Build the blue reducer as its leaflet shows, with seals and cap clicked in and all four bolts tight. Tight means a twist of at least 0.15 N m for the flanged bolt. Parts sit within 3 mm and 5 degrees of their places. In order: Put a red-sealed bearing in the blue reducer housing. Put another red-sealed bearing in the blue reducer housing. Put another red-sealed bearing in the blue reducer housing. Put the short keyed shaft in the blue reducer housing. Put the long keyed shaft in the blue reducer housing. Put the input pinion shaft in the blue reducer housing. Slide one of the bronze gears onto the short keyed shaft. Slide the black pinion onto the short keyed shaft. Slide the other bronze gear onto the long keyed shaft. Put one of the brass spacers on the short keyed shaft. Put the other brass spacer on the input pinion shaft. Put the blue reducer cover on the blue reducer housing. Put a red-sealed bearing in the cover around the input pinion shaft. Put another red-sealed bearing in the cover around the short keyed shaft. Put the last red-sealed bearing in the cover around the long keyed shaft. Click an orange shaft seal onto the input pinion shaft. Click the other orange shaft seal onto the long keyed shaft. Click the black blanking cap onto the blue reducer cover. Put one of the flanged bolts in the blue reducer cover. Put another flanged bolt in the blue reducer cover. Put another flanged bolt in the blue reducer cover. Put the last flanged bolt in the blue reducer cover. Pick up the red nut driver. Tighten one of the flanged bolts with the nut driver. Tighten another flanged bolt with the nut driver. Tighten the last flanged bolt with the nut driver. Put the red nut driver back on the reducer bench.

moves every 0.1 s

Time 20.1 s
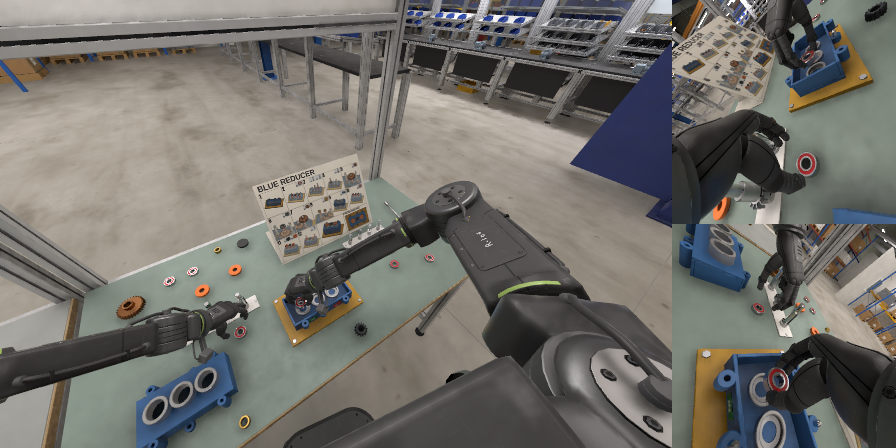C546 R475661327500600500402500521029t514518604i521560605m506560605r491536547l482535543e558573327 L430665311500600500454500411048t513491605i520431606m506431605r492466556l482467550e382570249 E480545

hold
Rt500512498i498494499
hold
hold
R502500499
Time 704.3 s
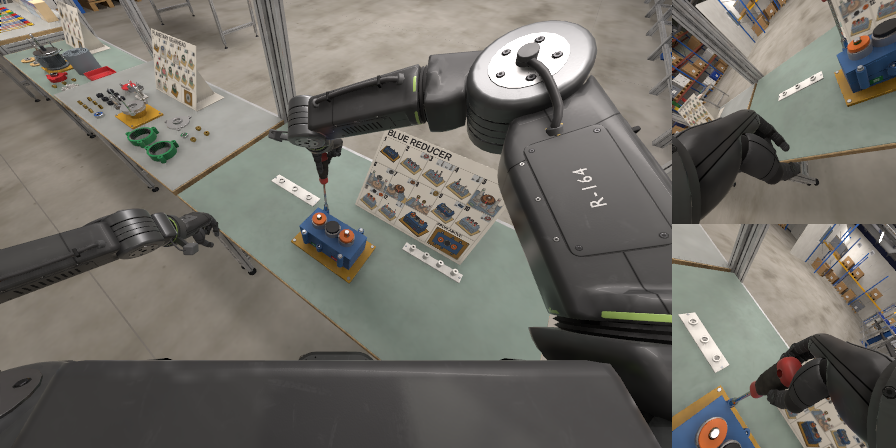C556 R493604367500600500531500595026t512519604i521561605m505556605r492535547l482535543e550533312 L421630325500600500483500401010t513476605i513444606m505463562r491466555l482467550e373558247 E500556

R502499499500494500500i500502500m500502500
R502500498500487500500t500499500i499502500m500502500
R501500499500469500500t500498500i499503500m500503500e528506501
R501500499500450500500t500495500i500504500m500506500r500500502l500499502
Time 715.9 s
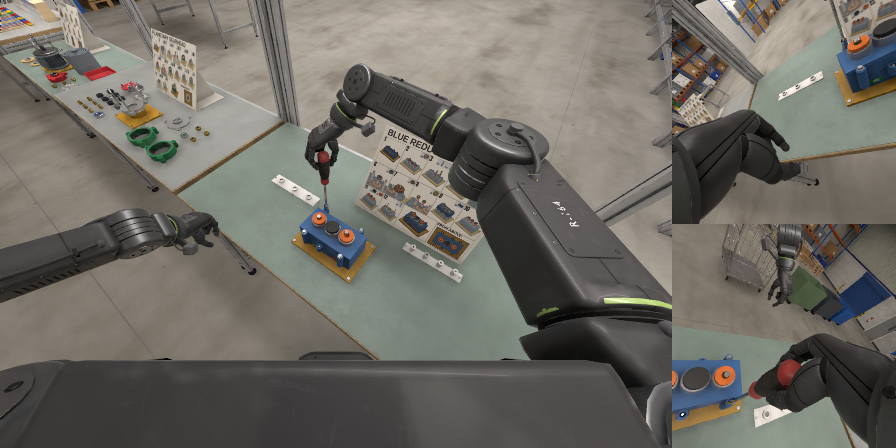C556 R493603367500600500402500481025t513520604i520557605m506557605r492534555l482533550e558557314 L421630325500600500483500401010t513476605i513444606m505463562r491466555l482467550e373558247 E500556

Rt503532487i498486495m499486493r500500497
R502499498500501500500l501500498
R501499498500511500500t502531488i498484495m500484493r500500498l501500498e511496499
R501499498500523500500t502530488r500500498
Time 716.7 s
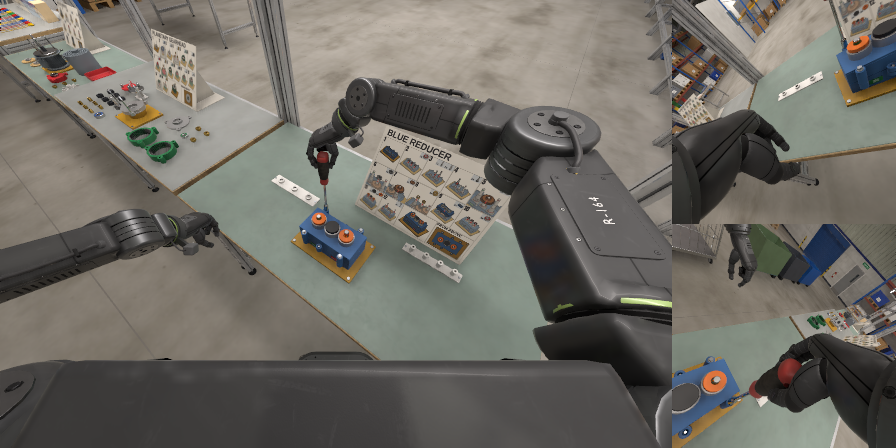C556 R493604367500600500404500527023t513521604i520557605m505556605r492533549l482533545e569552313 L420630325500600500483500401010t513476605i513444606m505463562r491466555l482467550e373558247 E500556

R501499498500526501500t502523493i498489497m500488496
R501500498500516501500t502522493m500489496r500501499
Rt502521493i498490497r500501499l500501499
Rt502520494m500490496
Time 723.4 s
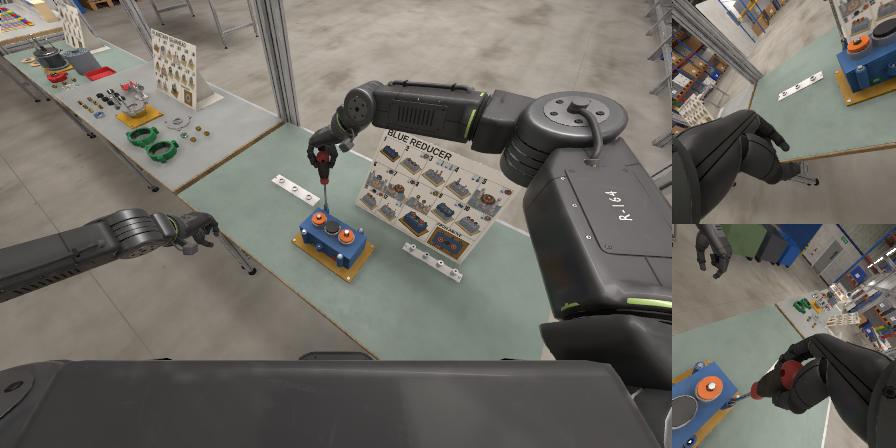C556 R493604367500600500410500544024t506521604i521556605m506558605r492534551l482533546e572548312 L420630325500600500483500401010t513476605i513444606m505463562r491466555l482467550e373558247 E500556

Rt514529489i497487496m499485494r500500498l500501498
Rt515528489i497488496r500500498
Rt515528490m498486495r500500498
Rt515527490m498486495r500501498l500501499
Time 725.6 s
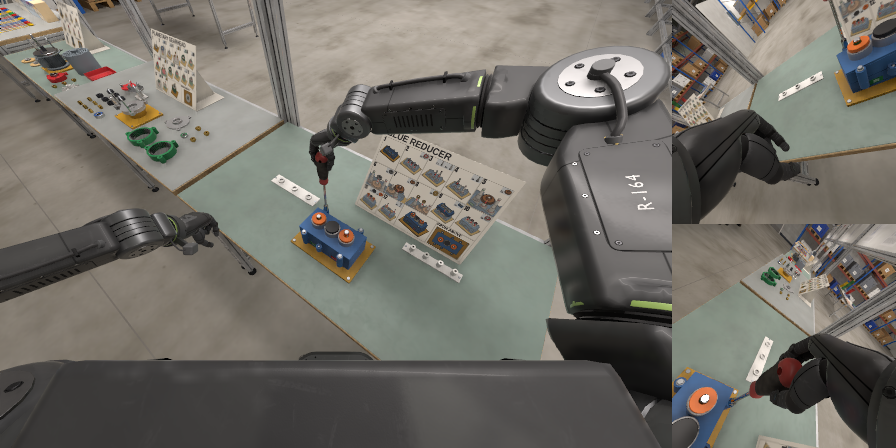C556 R493604367500600500433500574024t509521604i521559606m505556604r492536547l482535542e569537311 L420630325500600500483500401010t513476605i513444606m505463562r491466555l482467550e373558247 E500556

R501499498500505500500
hold
R501499499
hold
hold
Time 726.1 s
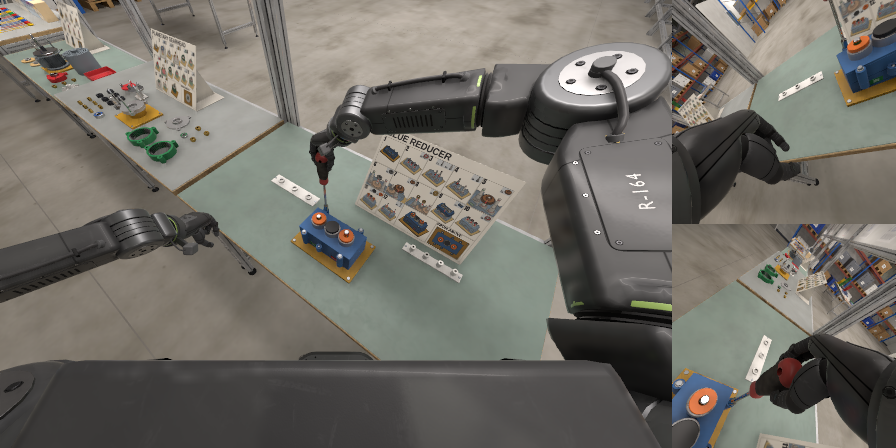C556 R493604367500600500435500576024t509521604i521559606m505556604r492536547l482535542e569536311 L420630325500600500483500401010t513476605i513444606m505463562r491466555l482467550e373558247 E500556

R501499498500498500500t508511498i498492498m500496499
R501499498501496500500t499500500i500499500m500499500
R502499498500493500500t500499500i500501500m500501500
R502499499500493500500t501499500i500502500m500502500
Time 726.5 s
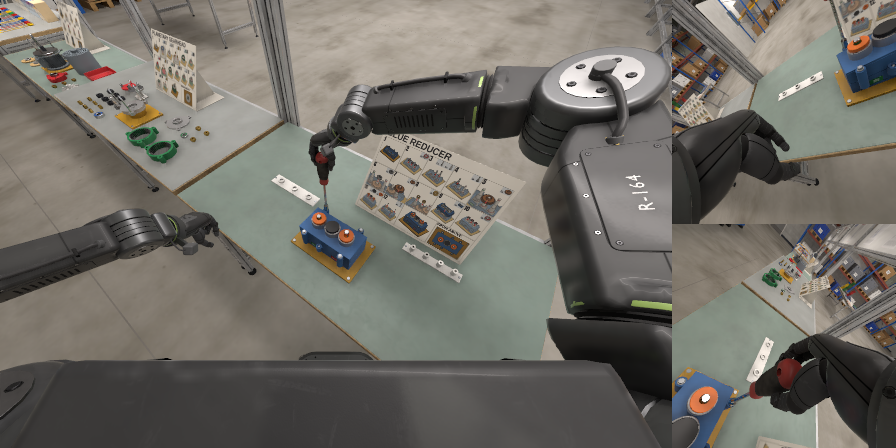C556 R493604367500600500431500572027t507519604i522560606m505557605r492536547l482535542e570537311 L420630325500600500483500401010t513476605i513444606m505463562r491466555l482467550e373558247 E500556

R502499499500498500500t502499500i500503500m500503500
R501499499500503500500t501498500i500503500m500503500
R501499498500505500500t502494500i499505500m500506500r500499503l500498502
Rt503496500i499503499l500498504
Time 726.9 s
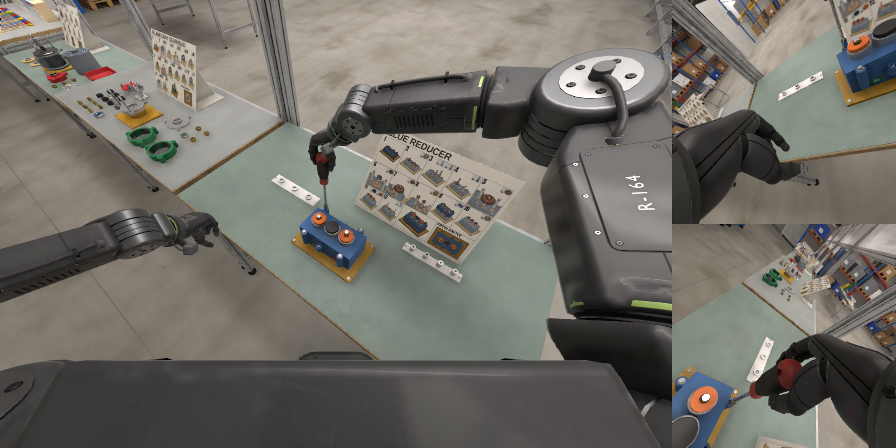C556 R493603367500600500432500573036t510515604i521565606m505562605r492535548l482534543e570537311 L420630325500600500483500401010t513476605i513444606m505463562r491466555l482467550e373558247 E500556

Ri499501499r500499506l500499503
Rt502504501i499496500m500498501r500499507l501499506
Rt501506501i499490501m500496501r500499505
Rt501505500i500493500m500496500
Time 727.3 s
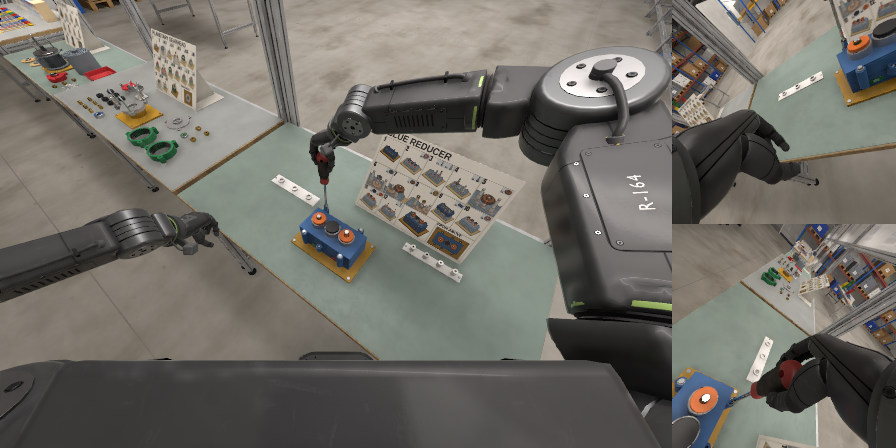C556 R493603367500600500432500574030t512517605i520559606m505561606r492534555l482533550e570537311 L420630325500600500483500401010t513476605i513444606m505463562r491466555l482467550e373558247 E500556

Ri500494500m500495500
Ri500497499m500499499
R501498499t501511498i499494499m500496499r500500499l500500499
R501497499t502520495i498490497m500493497r500500497l500500498
R501495499t503525493i498487497m500490497
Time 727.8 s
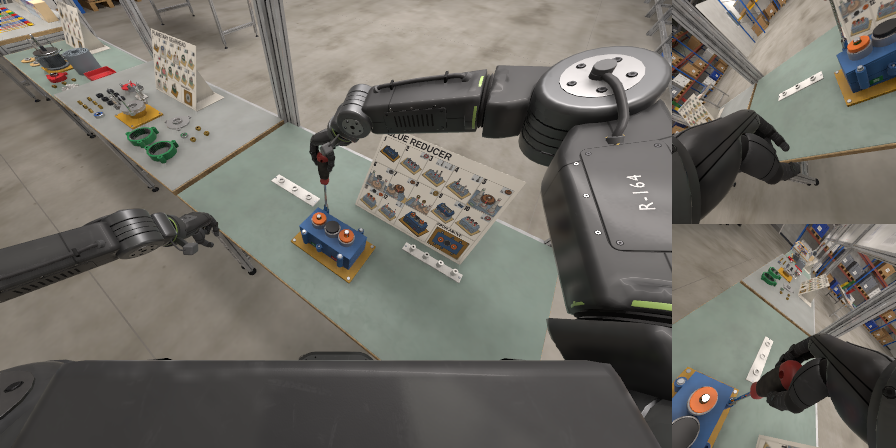C556 R493603367500600500432500574027t512519604i520558606m505558605r492534554l482533549e570537311 L420630325500600500483500401010t513476605i513444606m505463562r491466555l482467550e373558247 E500556

R501493498t502520495i498488497m500492498r500500497l501500498
R501491498t502516496i498490497m500494498l501501498
R501489498r500500498
R501488498r500500498l500500498
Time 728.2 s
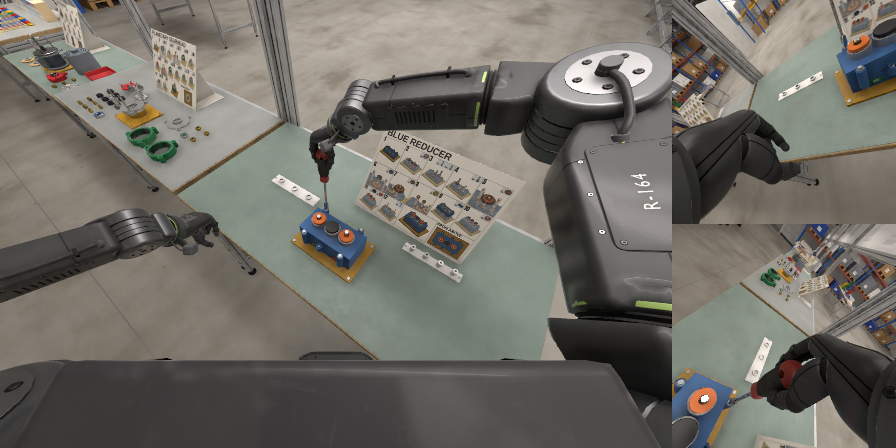C556 R493601367500600500432500574027t512519604i520558606m505558605r492534552l483533547e570536311 L420630325500600500483500401010t513476605i513444606m505463562r491466555l482467550e373558247 E500556

R501488498t502518495i499489497m500493497r500500498l500500498e499494499
R502491499t502521494i499488497m500492497r500500498e499494499
R502494499t502523493i498487496m500491497r500501498l500500498
Rl500501499
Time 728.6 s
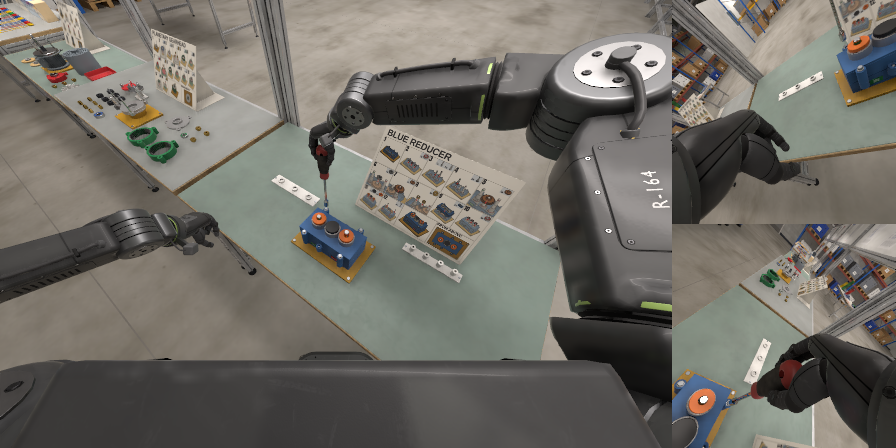C556 R493598367500600500432500574026t512519604i521558606m505558605r492534549l482533544e570534310 L420630325500600500483500401010t513476605i513444606m505463562r491466555l482467550e373558247 E500556

Rt503522493l500501499
Rr499501499
hold
R507499495
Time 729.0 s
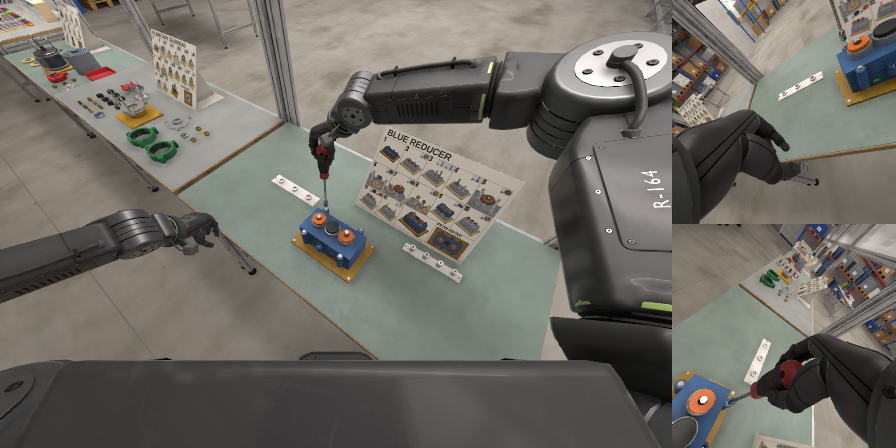C556 R493598367500600500432500574026t511520604i520558605m505558605r491535548l482534543e570534310 L420630325500600500483500401010t513476605i513444606m505463562r491466555l482467550e373558247 E500556

R518500490
R534500483
R548501476
R558501471e553494477
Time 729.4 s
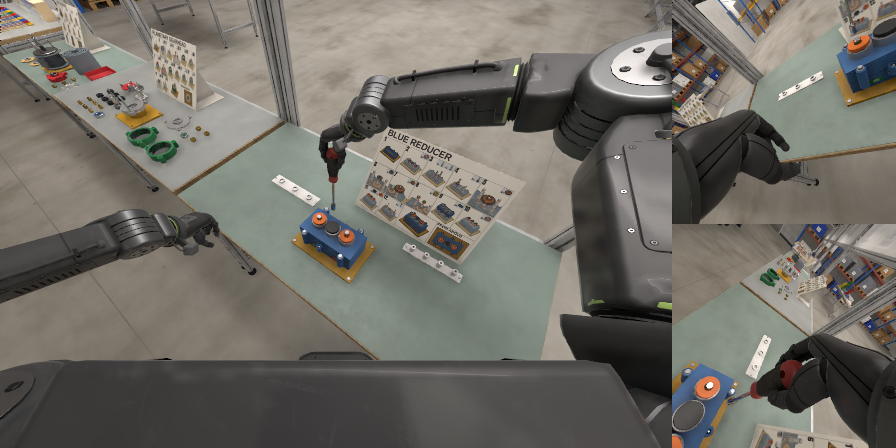C556 R502599363500600500432500574026t512520604i520558605m505558605r491535547l482534543e579533307 L421630325500600500483500401010t513476605i513444606m505463562r491466555l482467550e373558247 E500556

R563501468e557495471
R565502467e558498466
R565502466e557502462
R565502467e555505458
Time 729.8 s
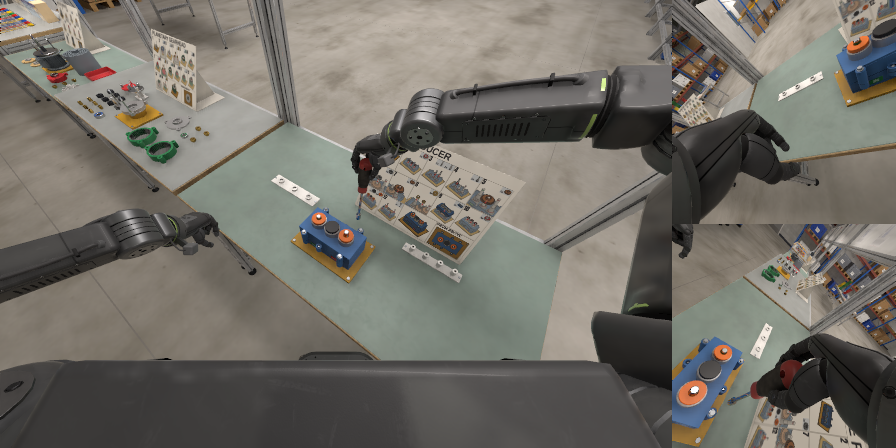C556 R522599353499600501433499574026t512520604i520558605m505558605r491535547l482534543e598532297 L420630325500600500483500401010t513476605i513444606m505463562r491466555l482467550e372558247 E500556

R564502467e553509454
R564502467e551517450
R564502467e549524445
R565502468
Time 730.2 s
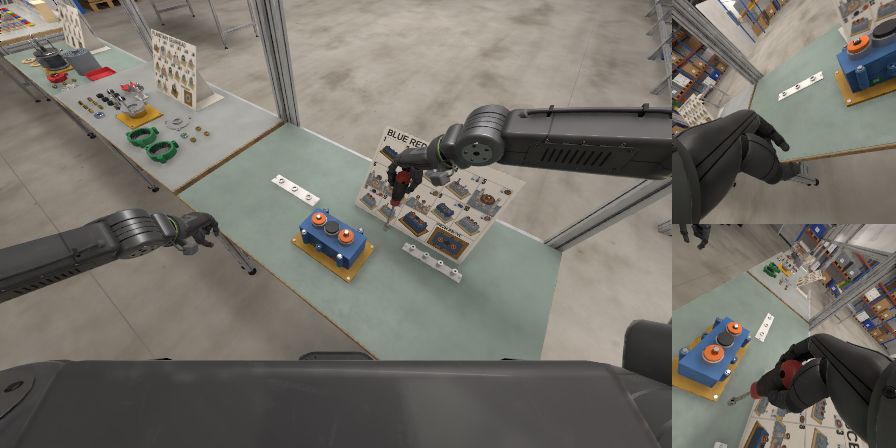C556 R540600344499600501433499574026t512520604i520558605m505558605r491535547l482534543e615536281 L420630325500600500483500401010t513476605i513444606m505463562r491466555l482467550e372558247 E500556

R566502470
R567502472
R567502474
R568502477
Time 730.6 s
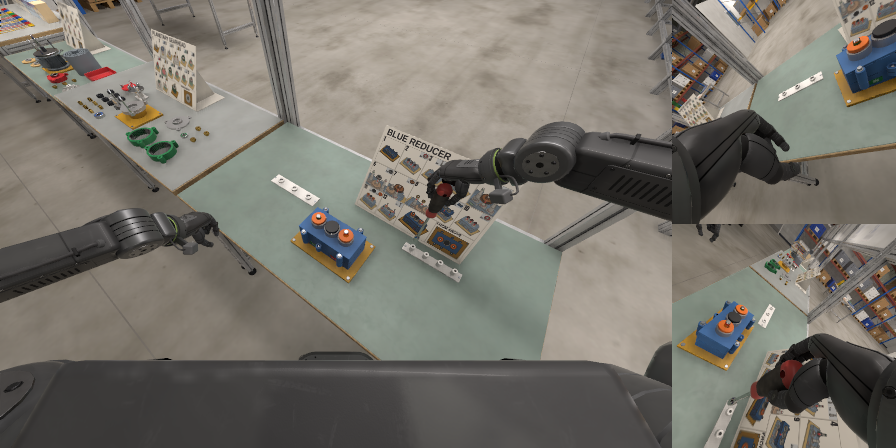C556 R564600334499600501433499574026t512520604i520558605m505558605r491535547l482534543e627545261 L420629325500600500483500401010t513476605i513444606m505463562r491466555l482467550e372558247 E500556

R569502480
R570502482
R570502484
R570502486
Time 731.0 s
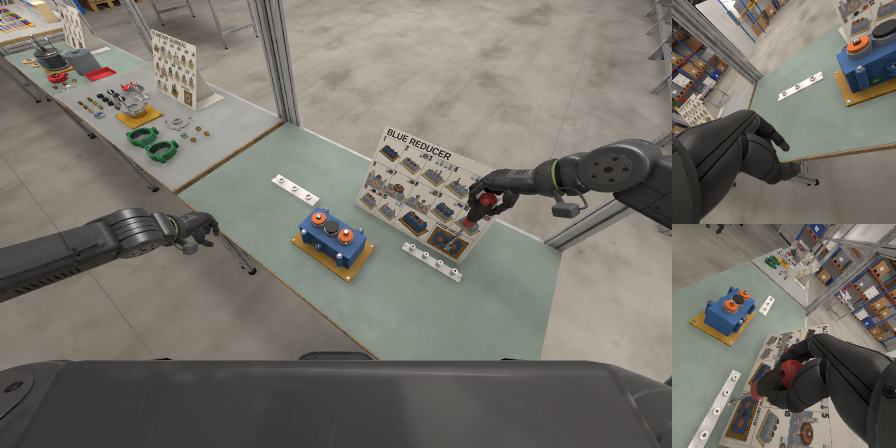C556 R586601329500600501433499574026t512520604i520558605m505558605r491535547l482534543e630553244 L420629325500600500483500401010t513476605i513444606m505463562r491466555l482467550e372558247 E500556

R570502487
R571502488t504522493i498486496m500490496r500501499l500501499
R571501488e498511485
R571501488
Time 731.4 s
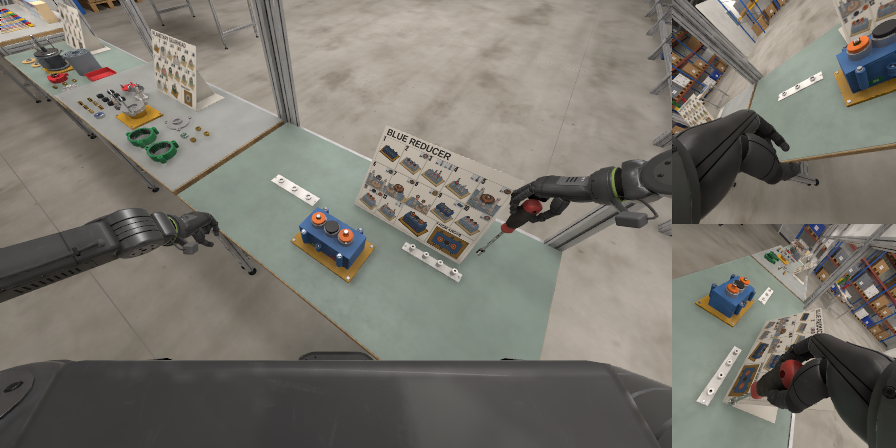C556 R609602325500600500433500574026t512520604i521558605m505558605r491536547l482535543e630557236 L420629325500600500483500401010t513476605i513444606m505463562r491466555l482467550e372558247 E500556

R570501489
R566502489
R559501490
R548500491
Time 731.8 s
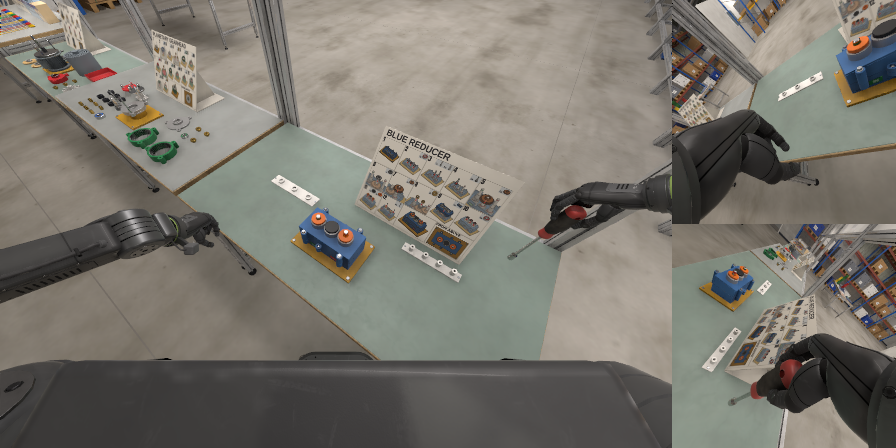C556 R631604322499600500433499574026t513520604i521558605m505558605r491536547l482535543e630558235 L420630325500600500483500401010t513476605i513444606m505463562r491466555l482467550e372558248 E500556

R535499493
R523499496501499499500
hold
hold
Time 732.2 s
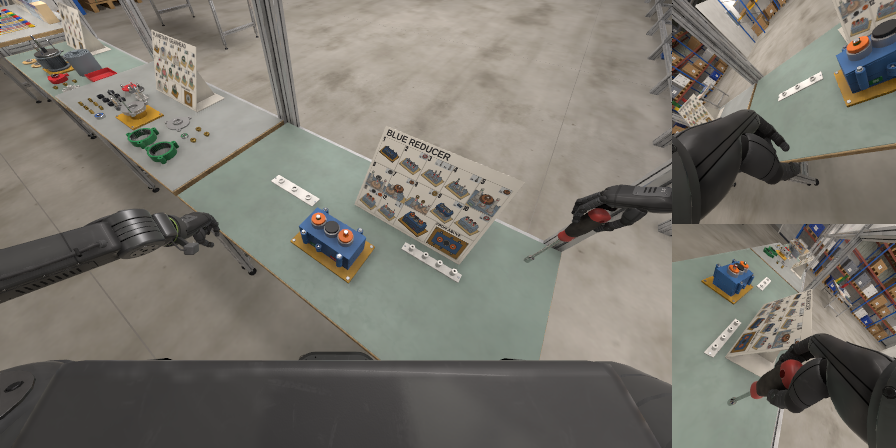C556 R640604320499600501432499573026t513520604i521558605m505558605r491536547l482535543e630557237 L420630325500600500483500401010t513476605i513444606m505463562r491466555l482467550e372558248 E500556

hold
hold
hold
hold
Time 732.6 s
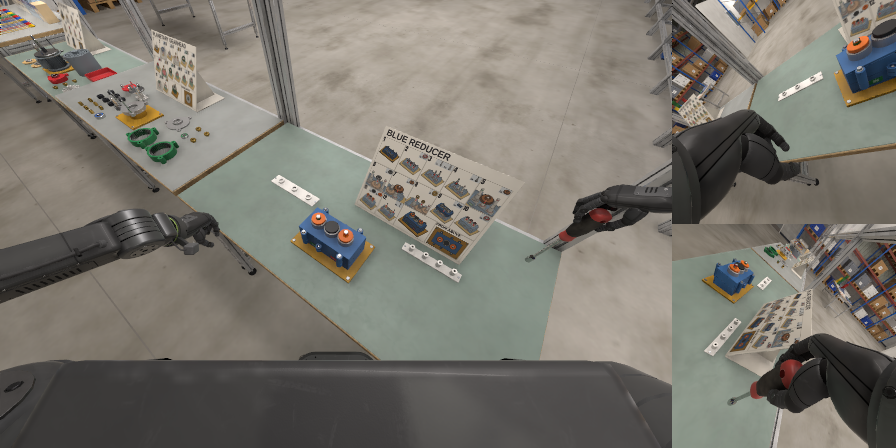C556 R640604320500600501432499573026t513520604i521558605m505558605r491536547l482535543e630557237 L420630325500600500483500401010t513476605i513444606m505463562r491466555l482467550e372558248 E500556

hold
R498499499
hold
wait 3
R499503499e500503500 L499504499e500507499
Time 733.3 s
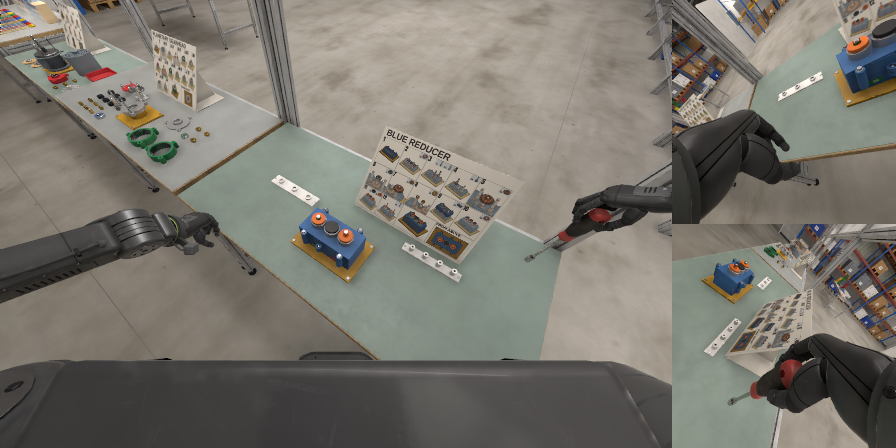C556 R640604321500600501432499573026t513520604i521558605m505558605r491536547l482535543e630557237 L420630325500600500483500401010t513476605i513444606m505463562r491466555l482467550e372558247 E500556

R499511499e500511500 L499512499e500515499
R499521499e500520501 L499522499e500524500
R499528499e500526501 L500530499e500529501
R499532499e500529501 L500533499e500531501
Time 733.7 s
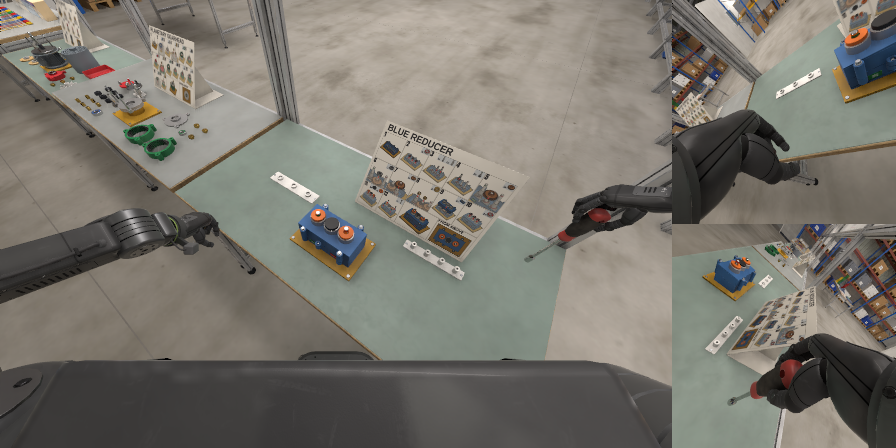C556 R640604321500600501432499573026t513520604i521558605m505558605r491536547l482535543e630556237 L420630325500600500483500401010t513476605i513444606m505463562r491466555l482467550e372559248 E500556

R499532499e500530500 L500533499e500531501
R499530498e500530500 L499531499e500531500
R499527498e500530500 L499528499e500530500
R499521498e500528500 L499522498e500527498
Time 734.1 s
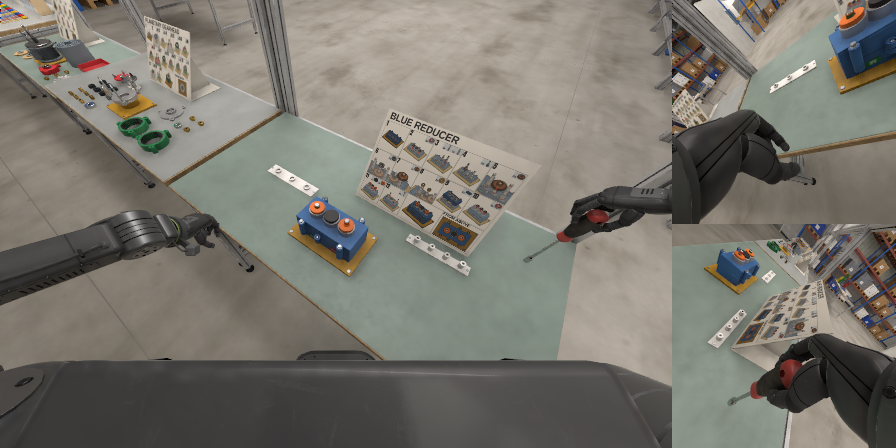C556 R640605320500600501432499573026t513520604i521558605m505558605r491536547l482535543e630556237 L420631325500600500483500401010t513476605i513444606m505463562r491466555l482467550e372559248 E500556

R500513499e500519501 L499513499
R500505499
Rt502521493i497486496
hold
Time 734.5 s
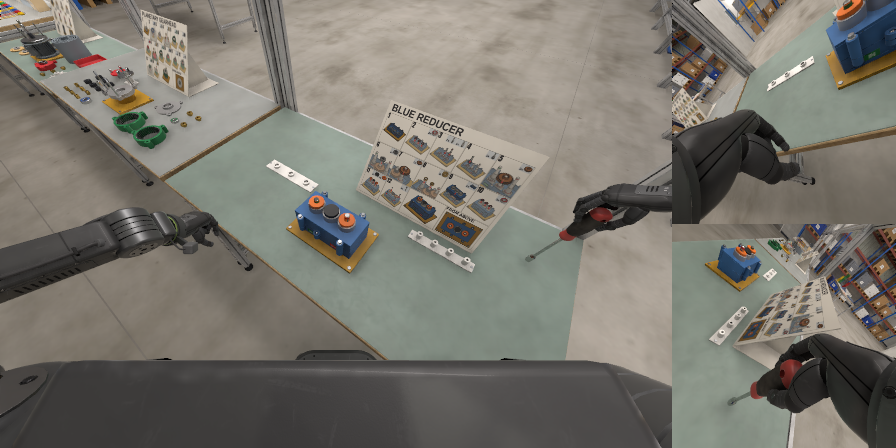C556 R640603321500600501432499573026t512520604i521558605m505558605r491536547l482535543e630556237 L420629325500600500483500401010t513476605i513444606m505463562r491466555l482467550e372559247 E500556

hold
R499503499
R499506499499501500500t502517496i498489497m501493497
R499508498t501514497i498490498m501494498
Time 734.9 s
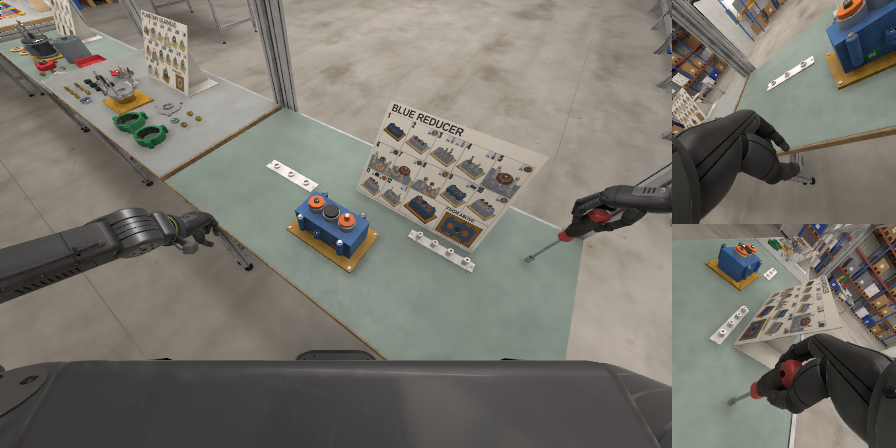C556 R640604321500600501432500573026t512519604i521558605m505558605r491536547l482535543e630556237 L420629325500600500483500401010t513476605i513444606m505463562r491466555l482467550e372559247 E500556

R498508497t501511498i498491498m501496499
R494506494t501511498i498492498m500497499
R489503490t501510498i498493498
R485501486t502509498i498494498m500498499
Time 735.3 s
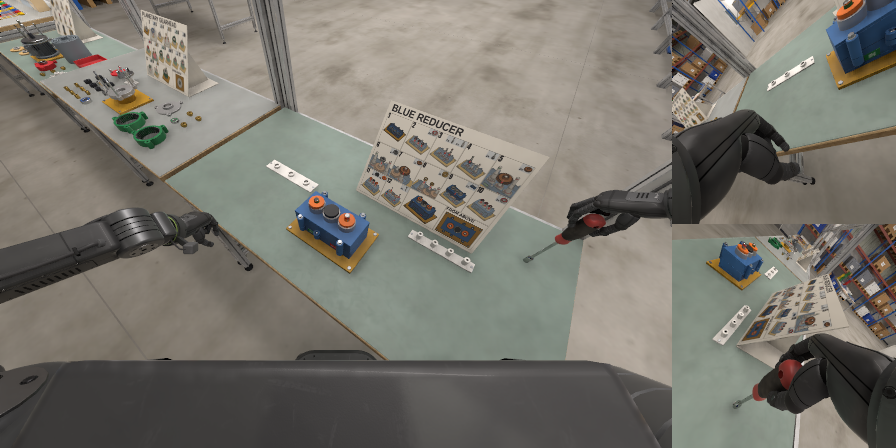C556 R638606319500600500433500574027t512518604i520557605m505558605r491536547l482535543e630557235 L420629325500600500483500401010t513476605i513444606m505463562r491466555l482467550e372559247 E500556

R482501483t502508499r500500501
R475504476i499494499l500500501
R468508470i499495499l500499501e493517463
R461514463t501508499m501499500r500500501
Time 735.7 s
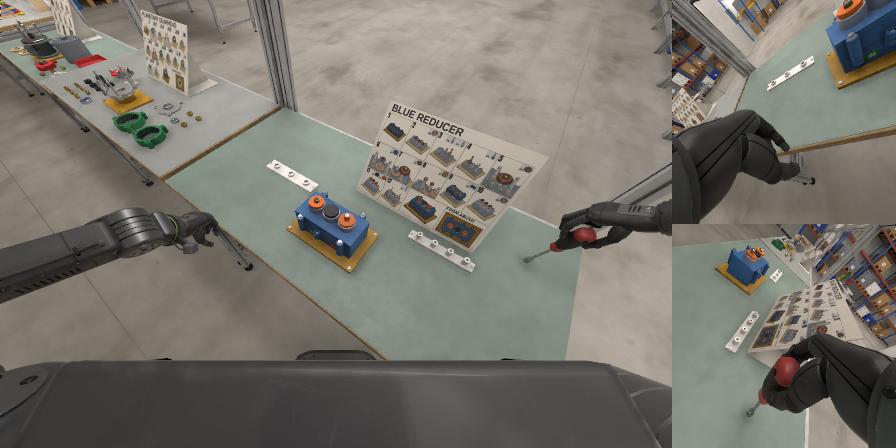C556 R630608311501600500433500574028t512518605i520558606m505558604r491536548l481535543e629561226 L420629325500600500483500401010t513476605i513444606m505463562r491466555l482467550e372559247 E500556

R456521459
R456529459t500507499l501500501
R457536460
R460542464m500500501e485511466
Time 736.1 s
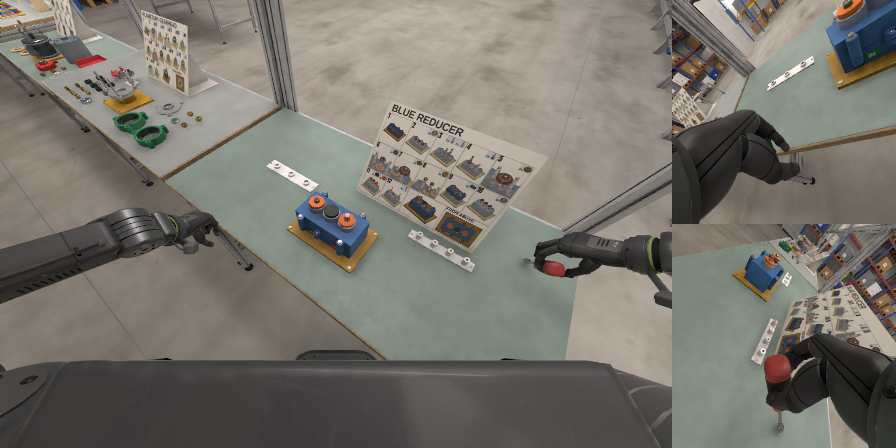C556 R616618299501600500433501574029t512517605i520558606m506558604r492536548l482535544e625566212 L420630326500600500483500401010t513476605i513444606m505463562r491466555l482467550e372559248 E500556

R464548467r500499501e486511472
R469552471e489509481
R474554475e492508488
R481551481e495509495
